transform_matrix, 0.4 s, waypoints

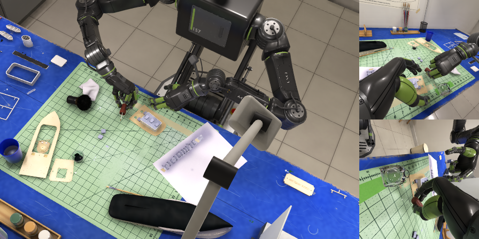R 485 -146 805, 46 19 -86, -38 92 0, 15, tips 16 34 123, 23 65 125, 6 63 125, -10 43 56, -22 42 51. L 421 -29 889, -13 -72 -68, -99 17 0, 66, tips 15 -6 125, 24 -87 126, 6 -87 125, -10 -40 66, -21 -39 60. Camera 1150 333 2110, -48 -18 -86, -48 88 8
right matrix: -0.800 -0.382 0.463 0.485 -0.329 0.924 0.193 -0.146 -0.502 0.002 -0.865 0.805; gripper: 0.015; thumb: 0.016 0.034 0.123; index: 0.023 0.065 0.125; middle: 0.006 0.063 0.125; ring: -0.010 0.043 0.056; little: -0.022 0.042 0.051
left matrix: -0.115 -0.985 -0.127 0.421 -0.674 0.172 -0.719 -0.029 0.730 0.003 -0.684 0.889; gripper: 0.066; thumb: 0.015 -0.006 0.125; index: 0.024 -0.087 0.126; middle: 0.006 -0.087 0.125; ring: -0.010 -0.040 0.066; little: -0.021 -0.039 0.060

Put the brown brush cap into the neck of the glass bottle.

right matrix: -0.806 -0.372 0.459 0.484 -0.323 0.928 0.185 -0.145 -0.495 0.001 -0.869 0.823; gripper: 0.000; thumb: 0.017 0.044 0.120; index: 0.023 0.058 0.124; middle: 0.006 0.057 0.123; little: -0.021 0.041 0.051
left matrix: -0.115 -0.985 -0.127 0.422 -0.674 0.172 -0.719 -0.030 0.730 0.003 -0.684 0.888; thumb: 0.015 -0.006 0.124; little: -0.022 -0.039 0.059
